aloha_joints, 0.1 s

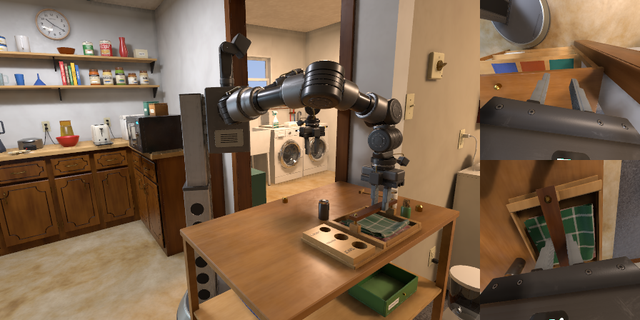R joints 109 57 -129 89 -67 11 -89, 507 -503 938, 0 1 -100, 51 -86 -1, 23. L joints 111 -5 -105 100 -70 18 118, 439 -33 1027, 0 0 -100, 97 22 0, 38. Torso joints 764. Base. Camera 36 -1269 1273, 5 98 -21, 100 -6 -4
[1.933, -0.085, -1.828, 1.746, -1.221, 0.307, 2.064, 0.34, 1.903, 0.987, -2.255, 1.559, -1.168, 0.191, -1.553, 0.21, 0.764, 0.000, 0.000, 0.000]

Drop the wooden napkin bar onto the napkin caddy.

[1.937, -0.084, -1.825, 1.747, -1.223, 0.312, 2.065, 0.34, 1.850, 0.996, -2.207, 1.547, -1.172, 0.163, -1.565, 0.00, 0.762, 0.000, 0.000, 0.000]
